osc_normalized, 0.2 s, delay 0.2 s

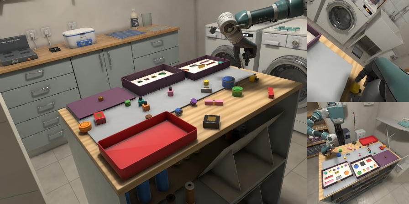R 551 -210 79, -11 -1 -99, 1 -100 1, 16, tips 15 25 124, 15 69 125, 7 43 74, -10 40 66, -21 39 59. Base. Camera -143 637 449, 79 -42 -45, -51 -85 -10

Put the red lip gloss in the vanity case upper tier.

[-0.175, 0.042, -0.023, 0.008, 0.018, -0.222, 0.66, 0.000, 0.000, 0.000, 0.000, 0.000, 0.000, 0.000, 0.000, 0.000, 0.000, 0.000, 0.000, 0.000, 0.000, 0.000, 0.000, 0.000, 0.000]
